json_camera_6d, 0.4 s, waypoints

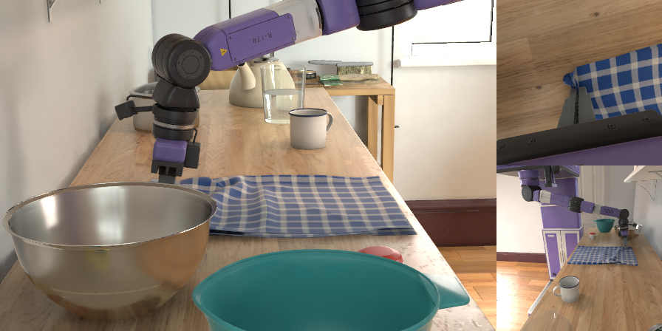R -136 93 1307, -14 96 24, -2 -25 97, 3. Camera 424, -2 -97 -25
{"arm": {"position": [-0.136, 0.093, 1.307], "rotation": [-0.990, -0.127, -0.054, -0.021, -0.249, 0.968], "gripper": 0.003}}

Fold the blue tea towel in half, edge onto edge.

{"arm": {"position": [-0.134, 0.085, 1.306], "rotation": [-0.991, -0.126, -0.053, -0.020, -0.249, 0.968], "gripper": 0.005}}
